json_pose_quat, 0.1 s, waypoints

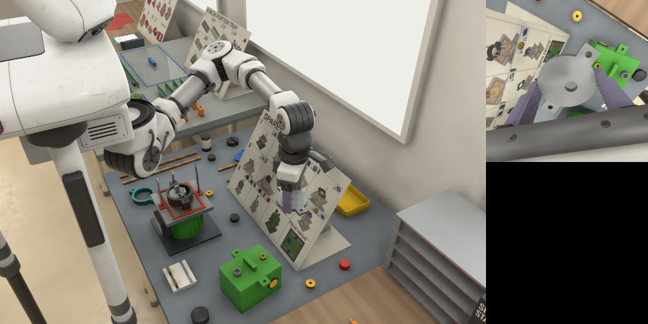R 567 -182 258, 1 0 -100, -71 -71 0, 73. Base. Camera 162 -853 953, 31 74 -60, 91 -41 -3
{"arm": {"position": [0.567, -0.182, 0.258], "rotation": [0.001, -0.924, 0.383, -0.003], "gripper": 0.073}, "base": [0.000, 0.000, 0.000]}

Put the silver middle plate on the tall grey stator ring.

{"arm": {"position": [0.567, -0.180, 0.259], "rotation": [0.000, -0.924, 0.383, -0.004], "gripper": 0.063}, "base": [-0.007, 0.007, 0.002]}
